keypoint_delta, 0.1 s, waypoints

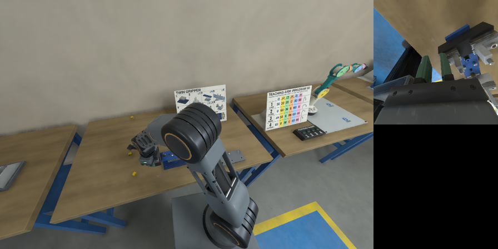R -186 617 318, 0 100 -1, 11 1 99, 22. Base. Head -10 46. Camera 764, 0 72 69, 100 0 0

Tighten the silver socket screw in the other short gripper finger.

R500495497496501497500500506 B500500500 E501500
